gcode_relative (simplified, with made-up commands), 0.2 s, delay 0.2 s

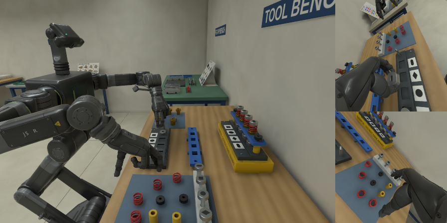R 458 -424 1022, 0 0 -100, 96 29 0, 96, tips 15 -12 123, 23 106 124, 6 106 125, -10 40 66, -21 39 60. L 459 -6 981, 0 1 -100, -37 93 1, 33, tips 15 -23 124, 24 -71 125, 5 -71 125, -10 -43 56, -22 -42 51. Base. Camera 591 -853 1359, -9 93 -35, 100 8 -4

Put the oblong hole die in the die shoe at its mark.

T1 G91 G1 X0.0 Y-0.3 Z-0.1
T2 G91 G1 X3.1 Y-32.2 Z-26.8 A0.0 B0.0 C0.0 S18.7
